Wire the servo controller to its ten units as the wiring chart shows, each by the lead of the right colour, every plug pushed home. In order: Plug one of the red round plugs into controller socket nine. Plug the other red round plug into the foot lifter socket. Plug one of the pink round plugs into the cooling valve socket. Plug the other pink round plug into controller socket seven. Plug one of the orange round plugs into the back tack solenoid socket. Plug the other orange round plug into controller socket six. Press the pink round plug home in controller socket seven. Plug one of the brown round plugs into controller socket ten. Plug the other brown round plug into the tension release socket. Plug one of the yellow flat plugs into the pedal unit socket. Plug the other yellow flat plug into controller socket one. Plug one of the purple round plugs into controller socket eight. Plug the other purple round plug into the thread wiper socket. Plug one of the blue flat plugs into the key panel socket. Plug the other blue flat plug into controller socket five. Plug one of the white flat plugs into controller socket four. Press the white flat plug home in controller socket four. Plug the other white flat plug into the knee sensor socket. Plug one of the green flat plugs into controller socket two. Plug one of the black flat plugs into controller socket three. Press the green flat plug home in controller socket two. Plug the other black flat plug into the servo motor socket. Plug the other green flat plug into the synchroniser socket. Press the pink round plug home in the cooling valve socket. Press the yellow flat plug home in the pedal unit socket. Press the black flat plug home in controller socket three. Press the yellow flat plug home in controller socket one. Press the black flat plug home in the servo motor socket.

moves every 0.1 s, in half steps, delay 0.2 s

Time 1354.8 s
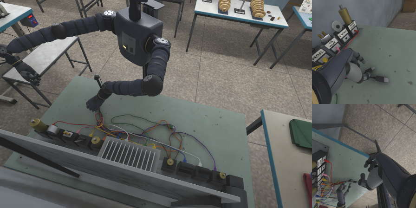C555 R331676406584534458469594515011t518529607i518565608m506543574r490541566l478540559e355635481 L411705387479594525576500565021t515478624i516428625m506457574r490460566l479461560e503620360

hold
hold
L500502500499498499500
L499504501499494499500
L497506503500490500500
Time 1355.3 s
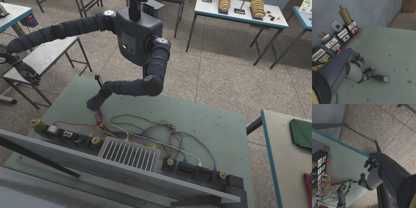C555 R331676406584534458469594515011t518529607i518565608m506543574r490541566l478540559e355635481 L411705387479595524575500566021t515478624i516428625m506457574r490460566l479461560e503621360

L499506501500488500500
L499508501500490500500
L499510501500494500500
L500512500500496500500
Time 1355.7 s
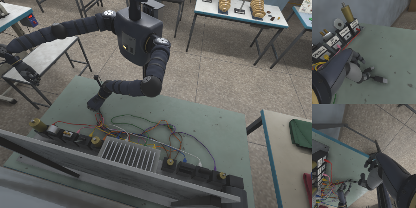C555 R331676406584534458470594515011t518529607i518565608m506543574r490541566l478540559e355635481 L411707387478595523570500571021t515478624i516428625m506457574r490460566l479461560e502623359

L500510500
L499510499
L497510497
L496506496
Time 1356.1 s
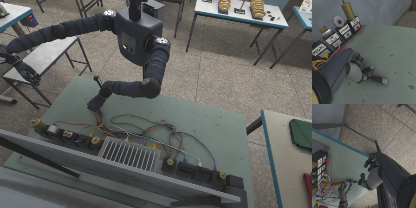C555 R331676406584534458469594515011t518529607i518565608m506543574r490541566l478540559e355635481 L411709387477595522569499572021t515478624i516428625m506457574r490460566l479461560e501625359

L494502494
L494500491
L493500490t500499501
L492500491
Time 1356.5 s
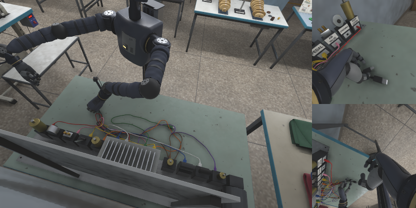C555 R331676406584534458469594515011t518529607i518565608m506543574r490541566l478540559e355635481 L410710386477595523569499572021t515479624i516428625m506457574r490460566l479461560e500626359

L492500491
L494496494
L497492497e496488501
L497490500t500500499
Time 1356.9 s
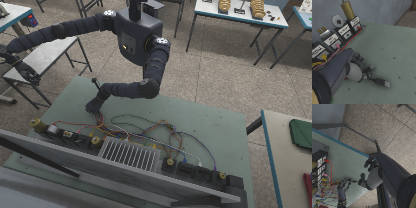C555 R331676406584534458470594515011t518529607i518565608m506543574r490541566l478540559e355635481 L408710384477595523569499572021t515478625i516428625m506457574r490460566l479461560e500626360

L500488500
L501490501
L501488501
L503490503
